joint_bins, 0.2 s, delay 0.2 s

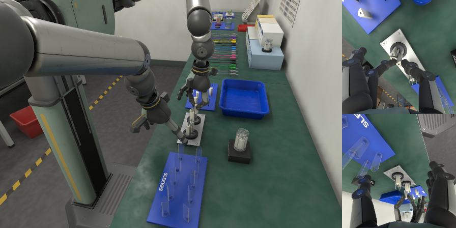R joints 108 52 -125 137 -47 -13 15, 398 -133 104, 17 33 -93, -89 46 0, 126, tips 0 -75 145, 23 74 147, 0 74 147, -23 74 147. L joints 107 11 -119 101 -66 15 -41, 470 49 98, -7 7 -100, 78 -62 -10, 7, tips 0 13 144, 23 -77 145, 0 -12 146, -23 -78 145. Torso joints 730. Base. Camera 560 -671 568, -21 79 -58, 97 24 -3

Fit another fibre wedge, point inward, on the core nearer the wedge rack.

128 128 128 128 128 128 128 255 128 128 128 128 128 128 128 128 128 128 128 128 128 127 128 127 128 128 127 0 128 128 128 128 128 128 128 128 128 128 128 128 128 128 128 128
